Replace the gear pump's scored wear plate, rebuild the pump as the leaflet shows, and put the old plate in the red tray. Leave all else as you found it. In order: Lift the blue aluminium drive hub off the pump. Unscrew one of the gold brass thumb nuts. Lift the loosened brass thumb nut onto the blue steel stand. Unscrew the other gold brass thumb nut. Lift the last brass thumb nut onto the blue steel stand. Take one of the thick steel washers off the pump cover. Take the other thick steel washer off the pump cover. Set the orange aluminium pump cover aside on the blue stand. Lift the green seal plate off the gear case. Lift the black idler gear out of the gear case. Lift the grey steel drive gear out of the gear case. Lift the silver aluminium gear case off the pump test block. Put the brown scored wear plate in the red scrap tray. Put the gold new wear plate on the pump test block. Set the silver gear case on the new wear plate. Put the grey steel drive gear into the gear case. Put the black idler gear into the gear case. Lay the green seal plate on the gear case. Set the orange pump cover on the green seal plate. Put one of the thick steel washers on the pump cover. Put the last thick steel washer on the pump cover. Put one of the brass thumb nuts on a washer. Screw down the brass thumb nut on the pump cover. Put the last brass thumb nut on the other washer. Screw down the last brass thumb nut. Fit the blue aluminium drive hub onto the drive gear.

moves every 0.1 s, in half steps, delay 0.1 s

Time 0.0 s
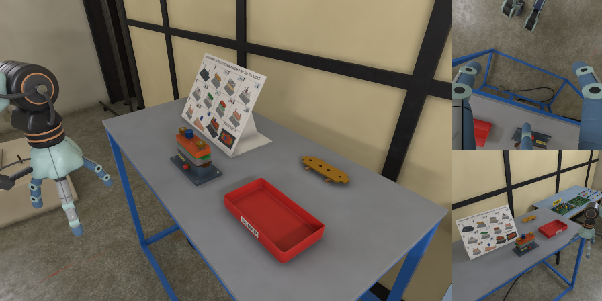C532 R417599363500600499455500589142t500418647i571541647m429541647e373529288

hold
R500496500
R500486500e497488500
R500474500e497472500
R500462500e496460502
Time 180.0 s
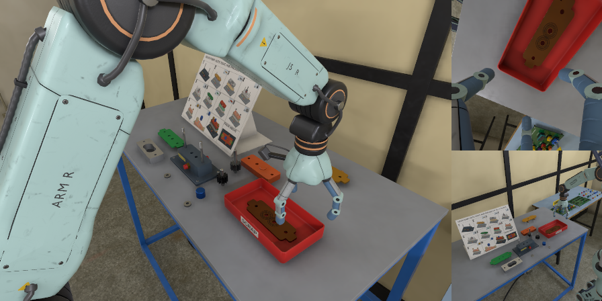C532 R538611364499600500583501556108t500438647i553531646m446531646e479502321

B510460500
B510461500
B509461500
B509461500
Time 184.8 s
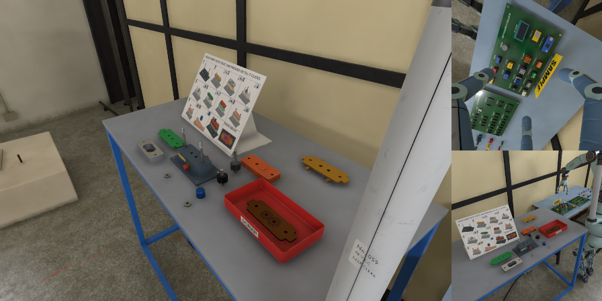C532 R672611333499600500583501556108t500438647i553531646m446531646e612502289

hold
hold
hold
hold
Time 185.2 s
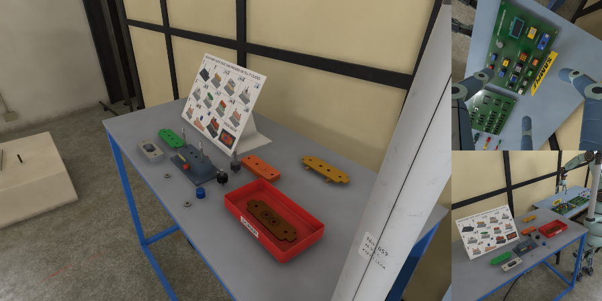C532 R672610333499600500583500556108t500438647i553531646m446531646e613502290

hold
hold
hold
R490500510
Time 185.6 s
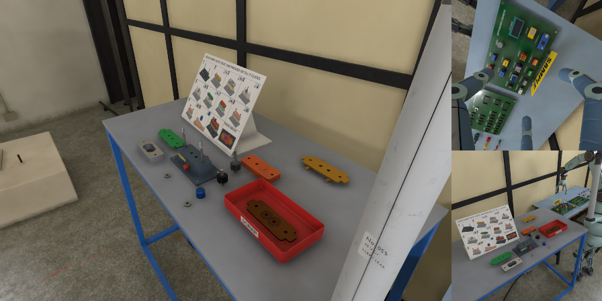C532 R673611333499600500583501556108t500438647i553531646m446531646e613502290

R481502523
R463506542
R446510559
R434510572
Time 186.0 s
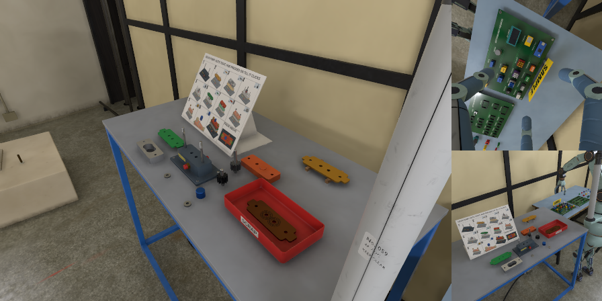C532 R665612341499600500583501556108t500438647i553531646m446531646e611502293

R430510579
R428510581
R428512581
R428512581
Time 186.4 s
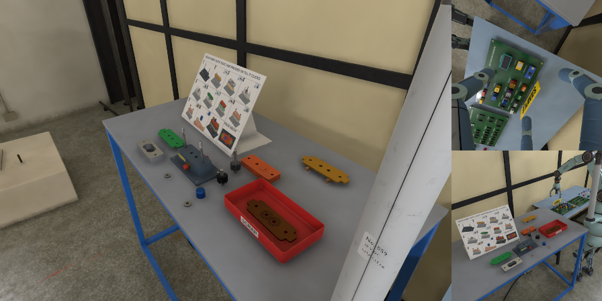C532 R650614358500600499583500556108t500438647i553531646m446531646e606503301

R427512579
R427510579
R428510581
R428510581
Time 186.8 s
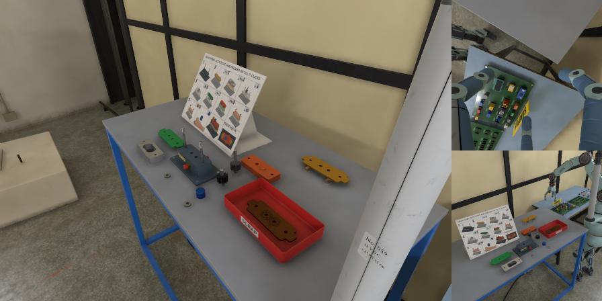C532 R634616376500600499583500556108t500438647i553531646m446531646e602507310

R427512579
R428512578
R427512579
R427510579
